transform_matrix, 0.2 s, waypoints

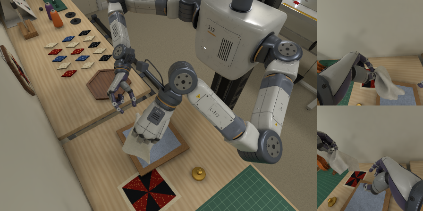R 552 -69 198, 9 85 -52, 99 -4 10, 26, tips 15 19 124, 15 75 125, 7 44 75, -10 40 66, -21 39 59. L 613 95 293, 10 -28 -95, -94 -34 0, 0, tips 16 -31 126, 21 -49 121, 6 -44 74, -10 -40 66, -21 -39 60. Base. Camera 776 359 859, -39 -44 -81, -75 67 0
right matrix: -0.061 0.994 0.090 0.552 0.527 -0.044 0.849 -0.069 0.847 0.099 -0.521 0.198; gripper: 0.026; thumb: 0.015 0.019 0.124; index: 0.015 0.075 0.125; middle: 0.007 0.044 0.075; ring: -0.010 0.040 0.066; little: -0.021 0.039 0.059
left matrix: 0.325 -0.941 0.099 0.613 -0.898 -0.340 -0.281 0.095 0.298 0.003 -0.955 0.293; gripper: 0.000; thumb: 0.016 -0.031 0.126; index: 0.021 -0.049 0.121; middle: 0.006 -0.044 0.074; ring: -0.010 -0.040 0.066; little: -0.021 -0.039 0.060
base: 0.000 0.000 0.000

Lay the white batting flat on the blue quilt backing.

right matrix: -0.038 0.988 0.147 0.565 0.477 -0.111 0.872 -0.069 0.878 0.103 -0.467 0.196; thumb: 0.015 0.018 0.124; middle: 0.006 0.043 0.074
left matrix: 0.410 -0.904 0.125 0.612 -0.862 -0.428 -0.270 0.093 0.298 0.003 -0.955 0.296; thumb: 0.018 -0.037 0.125; index: 0.021 -0.044 0.118; little: -0.021 -0.040 0.060
